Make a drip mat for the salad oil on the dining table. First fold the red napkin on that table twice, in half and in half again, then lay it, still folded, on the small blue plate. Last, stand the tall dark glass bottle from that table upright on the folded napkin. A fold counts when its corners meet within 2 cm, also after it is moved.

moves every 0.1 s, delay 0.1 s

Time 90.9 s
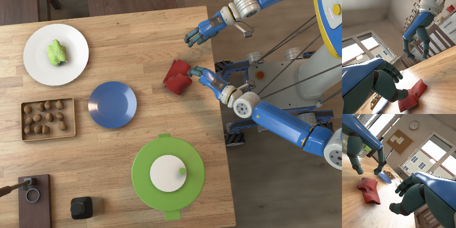C578 R521830388453586479421448466031t515524624i521569625m504570625e635789444 L523833357451581533567559455030t515476624i521430625m504431625e626779287

R474511475492492514500 L479505505505487511500
R474511476492489516500 L479505505506482512500
R476510479492487516500 L481505505506480511500
R485506488494491511500 L490503504504486507500
L497501502
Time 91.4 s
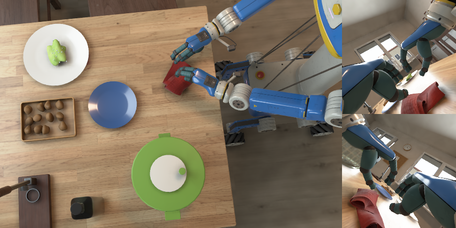C578 R506836373437566459445425464031t515524624i521569625m504570625e614791444 L510836359429565525562576479030t515476624i521430625m504431625e632791319

hold
hold
hold
hold
hold
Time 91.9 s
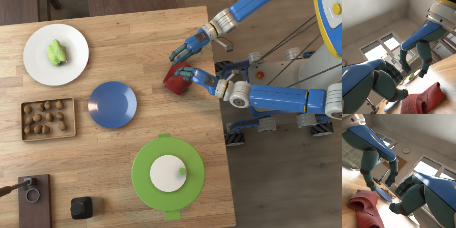C578 R505836373436564457447423464031t515524624i521569625m504570625e611791444 L510836358427564523561577481030t515476624i521430625m504431625e632791325

L499498501
R501498501
hold
hold
hold
R501513500500499500500 L503508499
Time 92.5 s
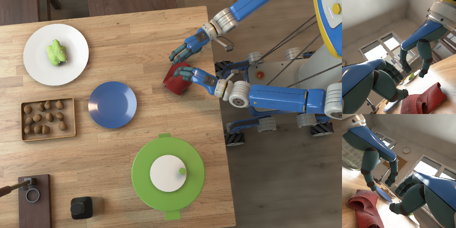C578 R505836373436564457447423464031t515524624i521569625m504570625e611791445 L509836359427564523561576481030t515476624i521430625m504431625e632791325

R501527500 L505517498500499500500
R501528500500499500500 L505519497
R500521500 L504517498
R501512500 L502514497
R501506500 L501511498
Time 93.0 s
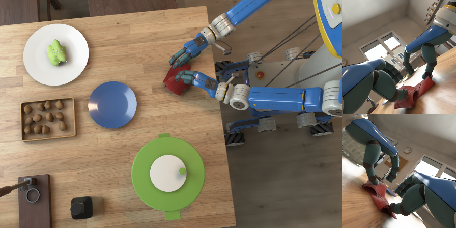C578 R505847373437564456447423464031t515524624i521569625m504570625e605791441 L511844357427564523562576481030t515476624i521430625m504431625e630791327

R501502502t500499500 L500507497
R501500503500501500500 L498503496500501500500
R502500506 L497500495
R502500508501502500500t499497501 L496500494500501500500t500502501
R502499510501502500500t499496501 L496500494500502500500
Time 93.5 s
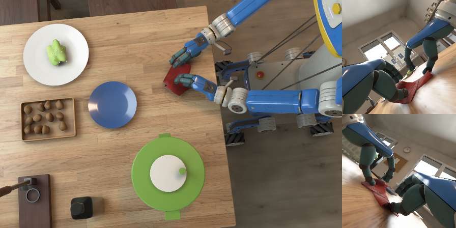C578 R506848374437564457447423464029t516526624i521569625m504570625e605791441 L510847356427564524561577481030t515475624i521430625m504431625e627791327

R502499511500502500500 L495499493
R501499512500502500500t498495500 L495499492499502500500
R501500511500502500500 L495500492t499503500
R501499510t498495500 L496500491500502500500
R501499509500501500500t498495501 L497499490t499504500
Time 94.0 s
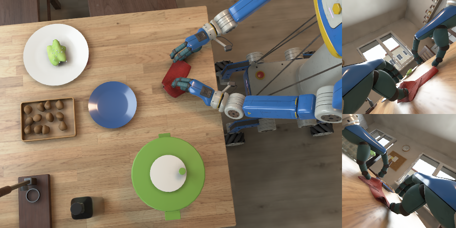C578 R506848379435564459445424466030t516525624i521569625m504570625e608791443 L508847352428564525561576478029t516475624i521430625m504431625e624791322

R501499508 L498497487500502500500
R501500506 L499495484
R501500505 L500491482t498503501
R501499504 L501488483
L504483486
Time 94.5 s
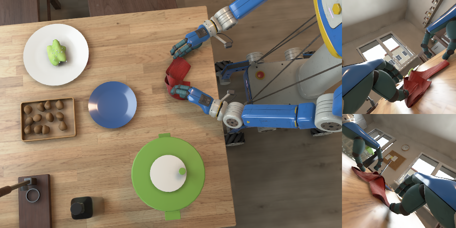C578 R506848383435565460445424466030t515524624i521569625m504570625e609791445 L507845344429565527560576477033t515478625i521430625m504431625e623790316

L507478489500499501500t500499500
Rt499495500 L511471491500497501500t501498499
R500500500500499500500 L513469494500495500500
L509478497
Rt499495501 Lt500499500
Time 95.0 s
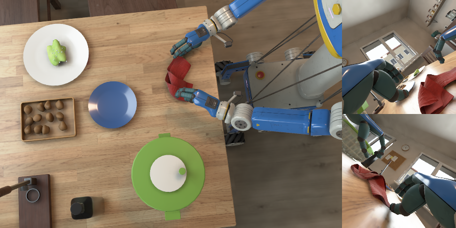C578 R506848384435565460445424466031t515524624i521569625m504570625e609791446 L511833339428565524561576480031t515477624i521430625m504431625e633789309

L500498501
hold
Rt500495501
R500495500 L501499506t500512500i500488500m500488500
R498487499 L502500515t500513500i500487500m500486500
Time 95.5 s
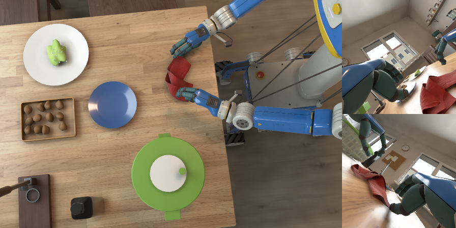C578 R506848384435565459445424466031t515524624i521569625m504570625e609791446 L511832339427565524561576480032t515476624i521430625m504430625e635788309

R495483497 L502501523
R494484496t500502499 L503502525
R492491494t501504499 L503505523
R489498490 L503510522
R487502487 L503516520
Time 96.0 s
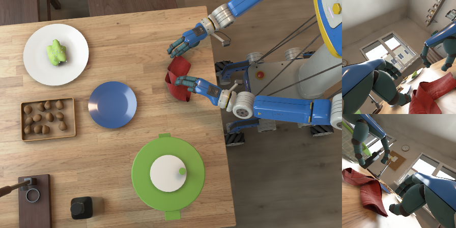C578 R503843381435565459445424466033t515522624i521569625m504570625e609791447 L512834350427564524561576480057t515489624i521418625m504417625e635790316

R489505488t500501500 L502519516
R493506491 L502518511e493501520
R497506496 L501515506e493501515
R501507499 L501512503e492501508
R501508500 L500510501e492501504
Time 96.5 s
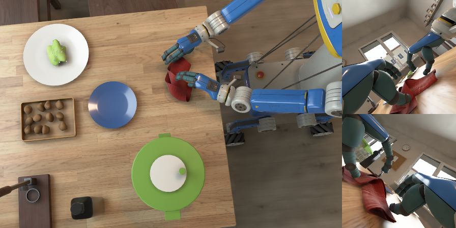C578 R499846377435565459445424466031t515524624i521569625m504570625e602790441 L512843356427564524561576480057t515489624i521418625m504417625e632791326

R501506500 L499506500e493500503
R501503500 Le496500501
hold
L501500500t500502500
hold
Rt500497501 Lt500503500
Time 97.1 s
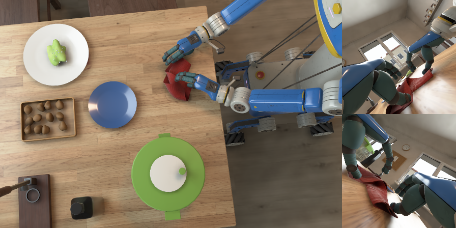C578 R499849377435565459445424466029t515526624i521569625m504570625e600790440 L512846356427564524561576480055t515488624i521418625m504417625e630791327

Rt500496501
R499497500 Lt500504500
R498493500
R497492499t500496500
R496496498t500499500 Lt500505500
R496502498t500501500
R498505499
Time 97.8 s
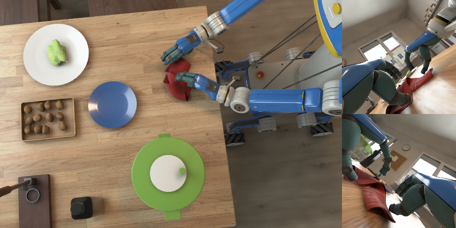C578 R498847376435565459445424466033t515522625i521569625m504570625e600790440 L512846356427565524561576480056t515488624i521418625m504417625e630791327

R500504500 Lt500505501
Lt500506501
R501501501t500499500
Rt500498500 L501501500t500506500
R500500502t500497500 L503501499
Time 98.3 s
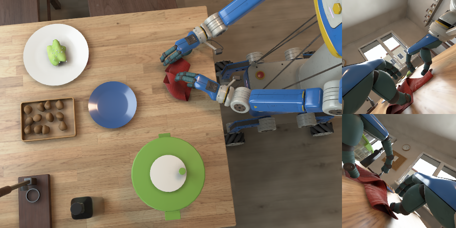C578 R497849376435564459445424466029t515526624i521569625m504570625e598789439 L512846356427564524561576480056t515488625i521418625m504417625e630791327

R499500504t500496500 L505501498
R499500505 L506501498t500507499
R498499507t499495501 L508501498
R498499509t498494501 L509500497
R497499511t498494501 L511500496t500508500
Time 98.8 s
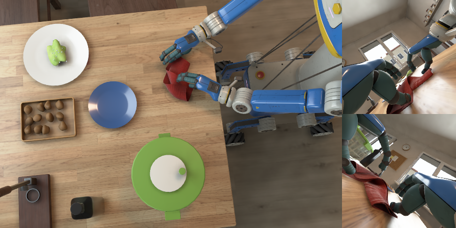C578 R497849378435565459445424466028t516526624i521569625m504570625e598789440 L514846356427564524561576480056t515488625i521418625m504417625e632791327

R497500512t498494501 L512501496
R497500513 L514501496
R497500514t498494501 L515501495
R496501516t498494501 L516501494
R495501517t498493501 L517501494
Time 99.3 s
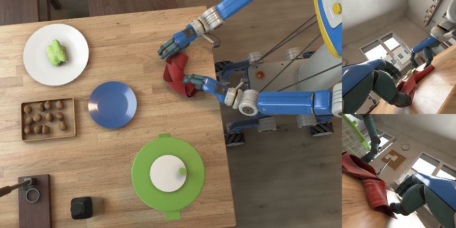C578 R495849384435564459445424466030t516525624i521569625m504570625e597789444 L520846354427564524561576480056t515488624i521418625m504417625e638791326

R495501519 L519501494t499508499
R497501515 L515501495
R499501509t497493501 L509501497
hold
R500501501 Lt500508500
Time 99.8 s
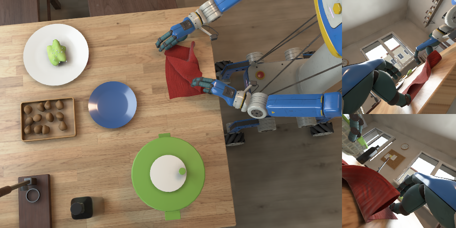C578 R493848390435564459445423466030t516525624i521569625m504570625e595789448 L527846351427564524561577480057t515489624i521418625m504417625e644790324

Rt498493500
hold
Rt498493500
R501498501
R502491501t498493501 Lt500508501
R510484501
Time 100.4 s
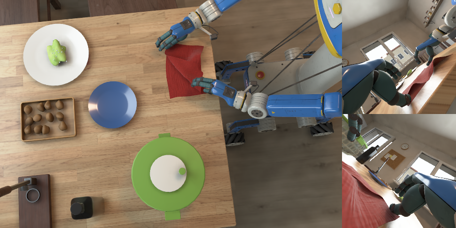C578 R493848391435565459445424466033t514522624i521569625m504570625e595789448 L527846351427564524561577480057t515489624i521418625m504417625e644790324

R528481499t500499500
R546483498t501504500
R557486496t501505499
R557494495t501505500 Lt499509499
R546508494
